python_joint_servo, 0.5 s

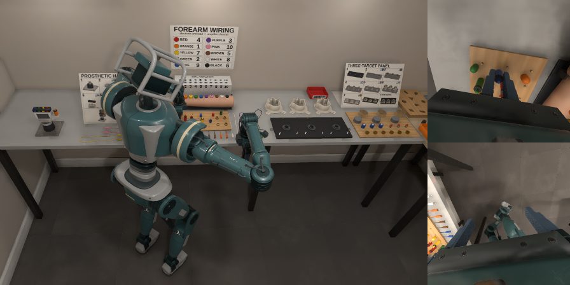R joints 108 91 -100 136 -85 95 -90, 290 -343 1022, 0 0 -100, -71 -70 0, 110. L joints 72 44 -94 102 -106 77 8, 438 188 848, 1 0 -100, 79 61 1, 17. Torso joints 425. Base. Camera -681 -781 2120, 60 38 -71, 58 -81 6
right.servo_j([1.878, 1.590, -1.751, 2.368, -1.484, 1.665, -1.567])
right.gripper.move(0.110)
left.servo_j([1.263, 0.774, -1.634, 1.786, -1.857, 1.345, 0.142])
left.gripper.move(0.017)
torso.move(0.425)
base.move(0.000, 0.000, 0.000)

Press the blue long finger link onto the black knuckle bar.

left.servo_j([1.306, 0.793, -1.607, 1.824, -1.816, 1.398, 0.147])
left.gripper.move(0.000)
